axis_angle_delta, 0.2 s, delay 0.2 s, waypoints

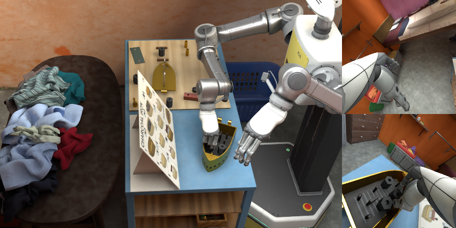R 492 233 62, 1 0 -100, -5 100 0, 17, tips 15 28 134, 17 74 135, 7 48 71, -11 45 62. L 460 603 467, 0 0 -100, -77 -64 0, 104, tips 9 10 133, 25 -112 135, 7 -113 135, -11 -113 131. Base. Camera 797 1433 1446, -8 -70 -71, -100 8 3

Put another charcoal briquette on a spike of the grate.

right position: 0.2 -0.7 4.9; gripper: 1.8; thumb: 0.0 0.0 0.0; middle: 0.0 -0.2 0.7; ring: 0.0 -0.2 0.9
left position: 0.0 0.0 0.0; rotation: 0.16 0.03 -0.99 0.3
base: 0.0 0.0 0.0
